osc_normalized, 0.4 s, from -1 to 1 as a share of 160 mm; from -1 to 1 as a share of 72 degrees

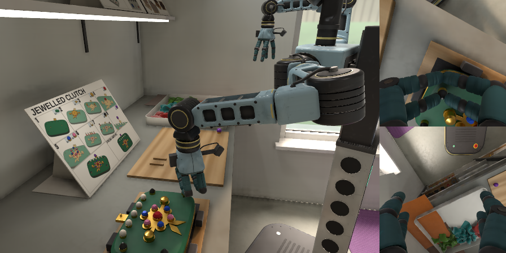R 365 -248 327, 0 0 -100, 0 100 0, 112, tips 19 -66 131, 19 66 131, -19 66 131, -19 -66 131. L 192 543 60, -3 -5 -100, -80 60 0, 0, tips 19 6 108, 19 -6 108, -19 -11 110, -19 10 110. Base. Camera -167 1001 476, 58 -73 -36, -78 -62 0

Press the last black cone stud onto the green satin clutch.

[0.000, 0.000, 0.000, 0.000, 0.000, 0.000, -1.00, 0.000, 0.000, 0.000, 0.000, 0.000, 0.000, 0.000, 0.000, 0.000, 0.000, 0.000, 0.000, -0.002, 0.000, -0.028, 0.000, 0.000, 0.000, 1.00, 0.000, 0.000, 0.000, 0.000, 0.000, 0.000, 0.000, 0.000, 0.000, 0.000, 0.000, 0.000, 0.000, 0.000, 0.000]
